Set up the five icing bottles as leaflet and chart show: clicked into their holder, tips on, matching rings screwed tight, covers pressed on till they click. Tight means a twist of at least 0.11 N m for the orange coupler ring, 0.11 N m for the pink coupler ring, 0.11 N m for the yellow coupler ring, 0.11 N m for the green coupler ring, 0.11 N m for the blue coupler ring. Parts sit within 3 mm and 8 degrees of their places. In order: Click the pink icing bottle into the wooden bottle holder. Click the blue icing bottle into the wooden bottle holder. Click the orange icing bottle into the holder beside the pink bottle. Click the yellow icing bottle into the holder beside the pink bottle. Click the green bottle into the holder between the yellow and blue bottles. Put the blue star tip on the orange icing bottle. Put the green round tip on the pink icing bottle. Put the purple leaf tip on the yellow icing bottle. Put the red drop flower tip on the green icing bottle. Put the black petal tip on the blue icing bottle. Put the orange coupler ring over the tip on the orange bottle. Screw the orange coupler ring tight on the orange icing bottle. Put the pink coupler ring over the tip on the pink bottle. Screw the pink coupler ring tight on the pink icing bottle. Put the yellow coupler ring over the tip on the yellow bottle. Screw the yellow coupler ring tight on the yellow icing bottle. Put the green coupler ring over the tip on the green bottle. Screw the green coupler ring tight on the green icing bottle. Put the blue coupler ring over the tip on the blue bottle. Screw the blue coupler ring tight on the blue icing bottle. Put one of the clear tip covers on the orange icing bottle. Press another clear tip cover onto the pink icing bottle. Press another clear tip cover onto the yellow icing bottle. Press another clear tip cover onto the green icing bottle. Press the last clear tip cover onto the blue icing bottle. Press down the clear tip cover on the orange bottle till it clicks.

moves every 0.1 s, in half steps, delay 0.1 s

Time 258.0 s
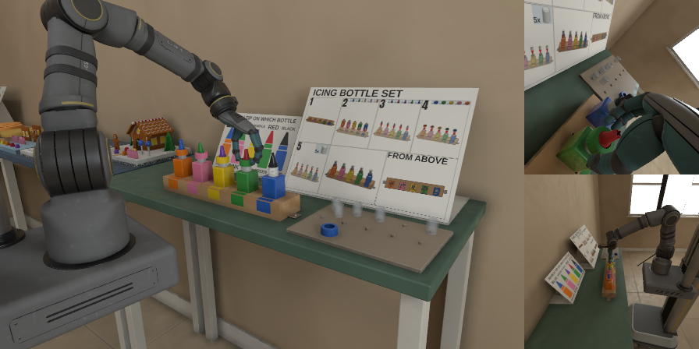C516 R486558466500600500583500444042t513512604i520566605m505566605e417479423

R500502500499368502500e581482340
R500502500500370500500
R502498501500370500500
R502496501503370499500
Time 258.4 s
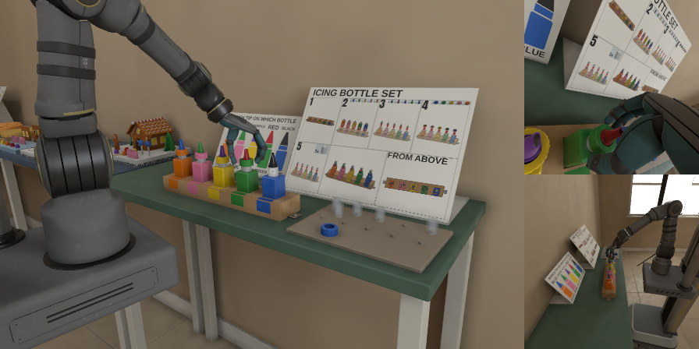C516 R486558466499600499598501519042t513512604i520566605m505566605e429475397

R503496499502370501500
R504498498502370501500
R504502498500368500500
R503504499500368500500
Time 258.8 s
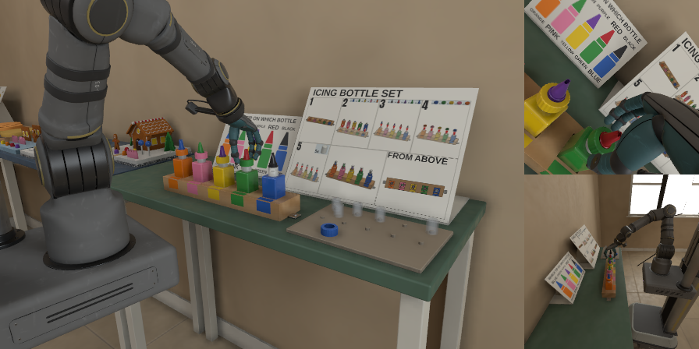C516 R486557466500600500565500576042t513512604i520566605m505566605e448486373

R503504499499368502500
R502504501499368502500
R502502501499366502500
R500502500502366501500e574588585
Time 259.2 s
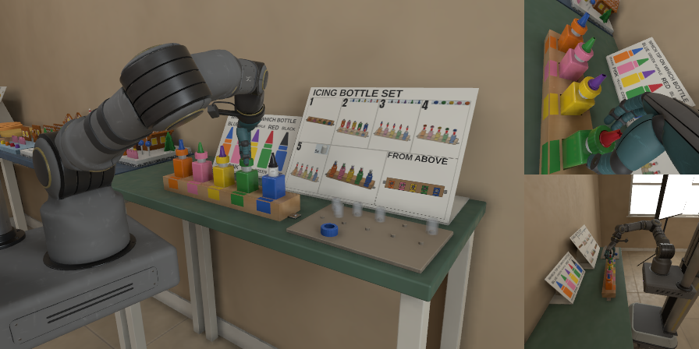C516 R486558466500600499483501599042t513512604i520566605m505566605e471514366

R500500500502366501500
R500500500500368500500
R502498501498368499500t500505500i500496500m500496500e531522624
R502496501498368499500t500506500i500495500m500495500e516492625
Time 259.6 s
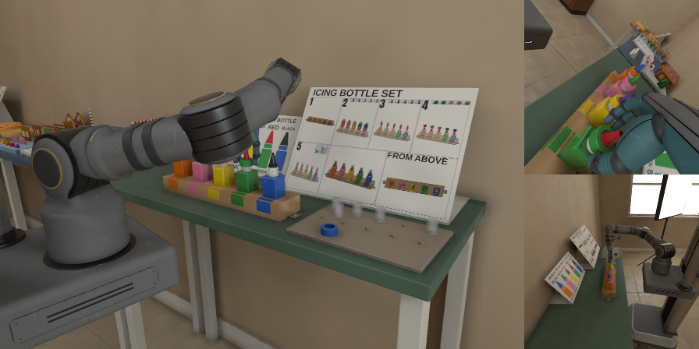C516 R486559466500600500418500557042t513512604i520566605m505566605e482526382

R502496501497376501500m500495500e502480614
R502496501498396499500t499504500i500495500m500495500
R500496500498426499500t499504500i500495500m500495500e491476564
R501498498499458497500i500495500m500495500
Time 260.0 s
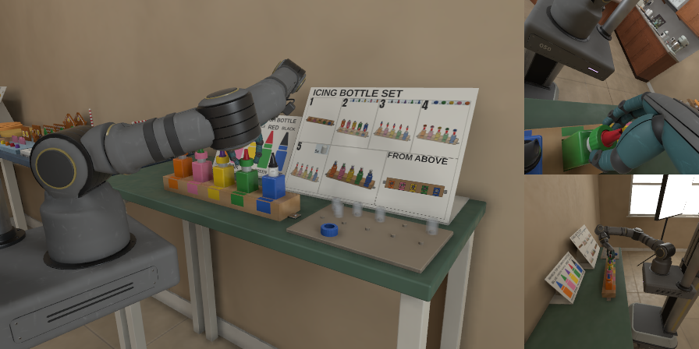C516 R486559466499600500401499487031t513517604i520561605m505561605e484525401

R501500498t500499500i499500500m500495500
R501502498t500505499i499498499m500499499
R503504499500508500500t501512497i499495498m500497498
R503502499500530500500t501514497i499494499m500496498
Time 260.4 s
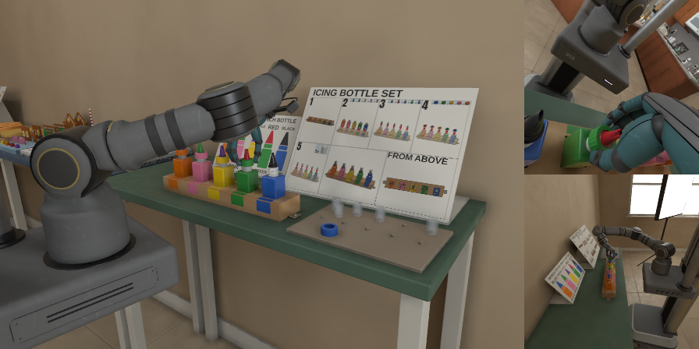C516 R486559466500600500405500469029t513517605i520559605m505557605e483523405

R501502498500560500500t501512498
R501500498500594500500t501513497i499493499m500495498
R501500498500620500500t502514496m500494498e491486394
R501500498500634500500t502516496i499492498m500493498
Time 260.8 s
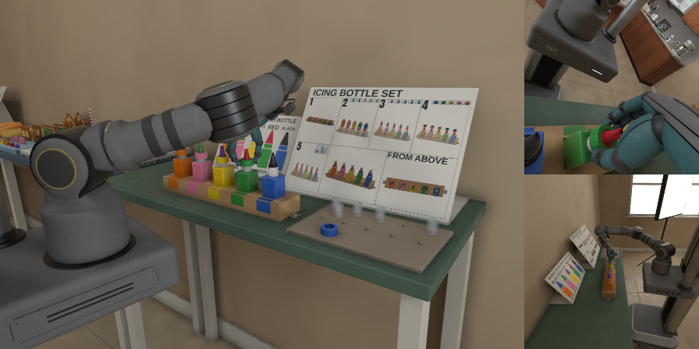C516 R486559466500600499400500497027t512519604i520558605m506558605e483522398

R500500500500638500500
R500500500500640500500m499493498e448452379
R500500500503640499500
R500500500503640499500
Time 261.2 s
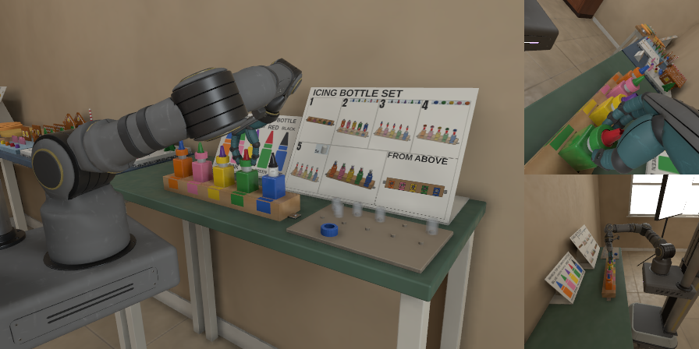C516 R486559466501600498428502569026t512519604i520558605m506557605e478517378

R500500500503640499500
R500498500503640499500
R500498500503638499500
R500498500503634499500
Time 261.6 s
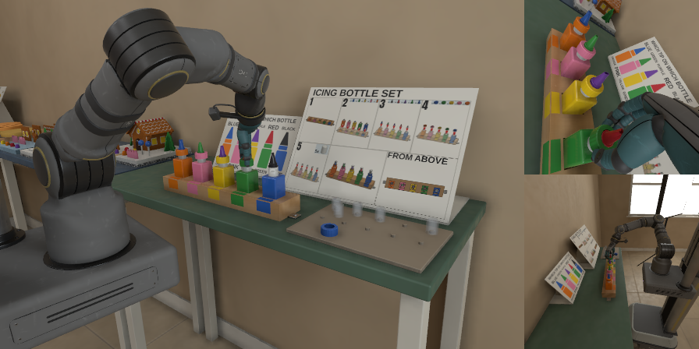C516 R486559466500600499502501600026t512520604i520558605m505557605e461498368

R500500500503628499500
R498506499500624500500
R498512499499622502500e416468605
R500512500499626502500e465488589
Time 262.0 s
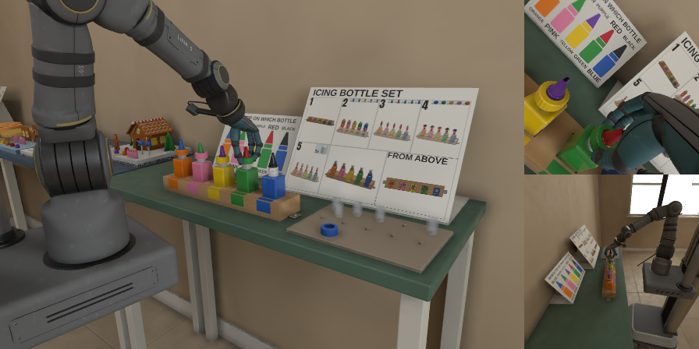C516 R486558466501600500571500570026t512520604i520558605m505558605e431476387

R503504502501632498500e480498595
R502502501499636497500
R502498501499640497500e442522646
R500498500499640497500
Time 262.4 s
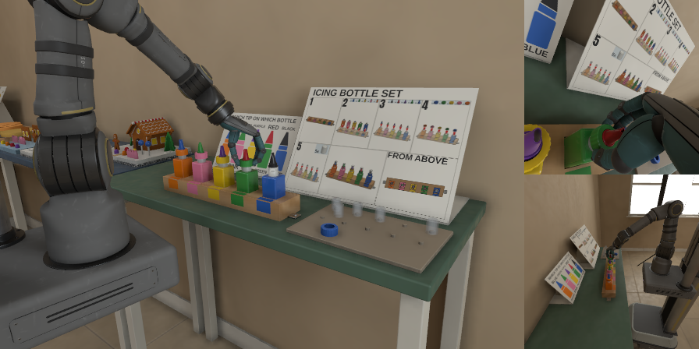C516 R486560466499600500600501502026t512520604i520558605m505557605e425475404

R500498500499638497500
R499498502500638500500e482568639
R502498501500636500500
R502500501502620501500e533564591
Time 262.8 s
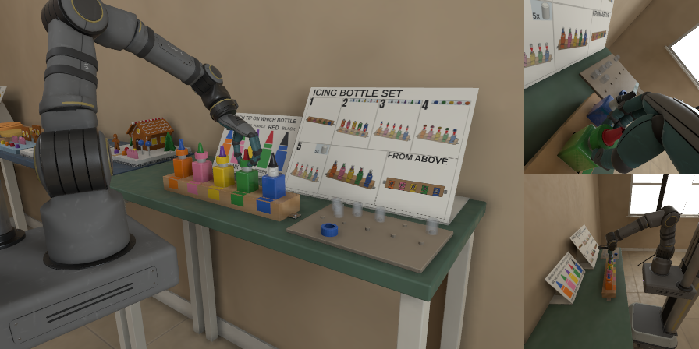C516 R486560466501600499569499427026t512520604i520558605m505557605e416483430

R500500500500594500500t502513497i499493498m500494498
R500498500502560501500t501505499i500497499m500498499
R500496500t500499500i500501500m500501500
Rt500499500
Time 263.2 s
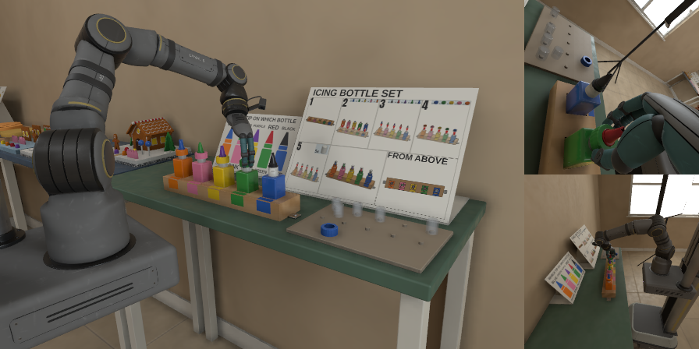C516 R486560466501600499515499401026t512519604i520558605m505557605e421493443

Rt500499500i500502500m500502500
Rt500498500i500502500m500502500
Rt501496500i500505500m500505500
Rt501495500i500506500m500506500
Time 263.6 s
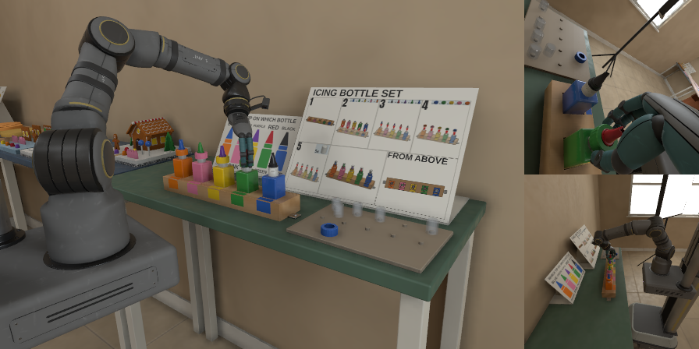C516 R486560466500600500511500401032t512517604i520561605m505560605e422493444

hold
hold
R503498499m501502500
R504496498500496500500
R504496498500478500500
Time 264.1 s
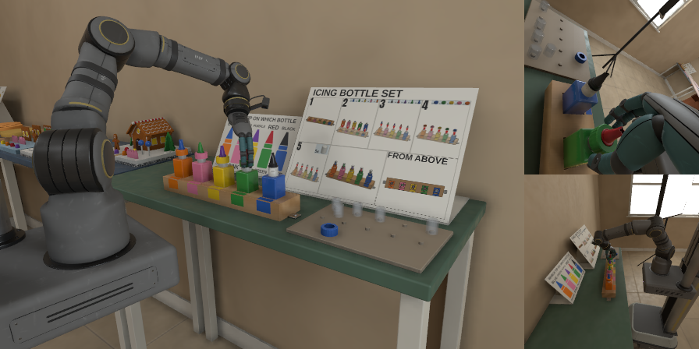C516 R486559466500600500511500401041t513513604i520566605m505566605e422493444

R501498498500454500500e481474471
R499498497499420502500
R501496498500392500500e470438418
R501496498500374500500
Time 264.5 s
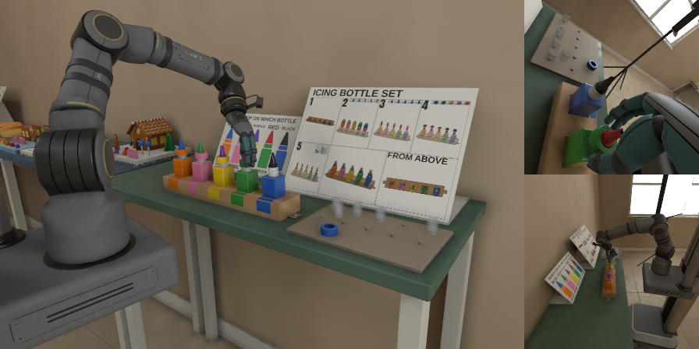C516 R486559466500600500533500406042t513512604i520567605m506567605e419489440

R500496500500368500500e502430370
R500498500500366500500
R500500500500366500500
R500502500500366500500
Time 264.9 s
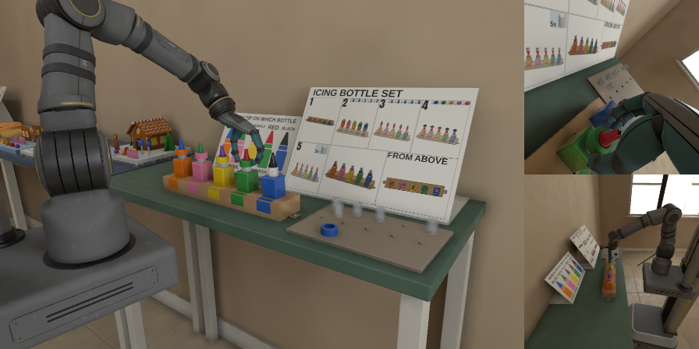C516 R486558466500600500589500454042t513512604i520567605m506567605e418478420

R500504500500366500500e585496343
R500502500500368500500
R500498500502368501500
R503494499502368501500
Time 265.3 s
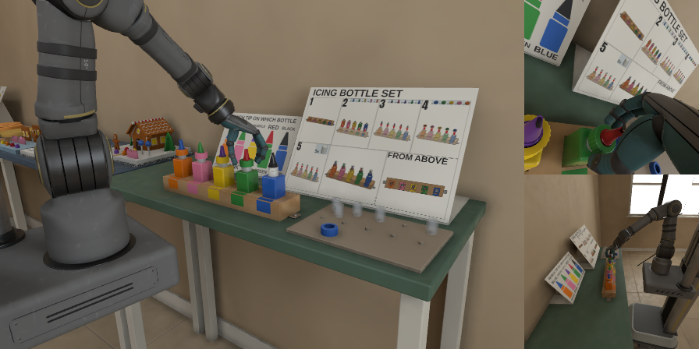C516 R486559466500600499595500532042t513512604i520567605m506567605e431475393

R504498498502368501500
R506500499500368500500
R503504499500368500500
R502504501499366502500
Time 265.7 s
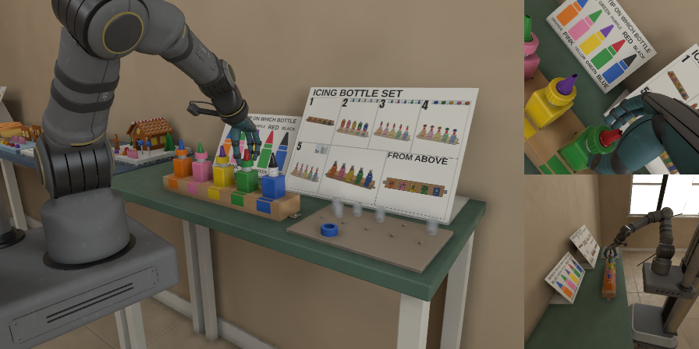C516 R486558466500600499544500590042t513512604i520567605m506567605e454491369

R502504501499364502500
R502502501499364502500
R500500500502366501500e576594581
R500500500502366501500
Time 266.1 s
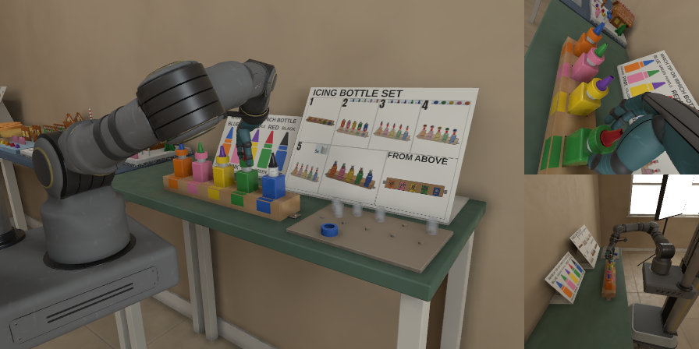C516 R486559466500600499467501594042t513512604i520567605m506567605e474518368

R500500500499366502500t500503500i500497500m500498500
R503498499498366499500t500505500i500495500m500496500
R502496501498370499500t500505500e517492624
R502496501500388500500t500504500i500495500m500496500e504480603
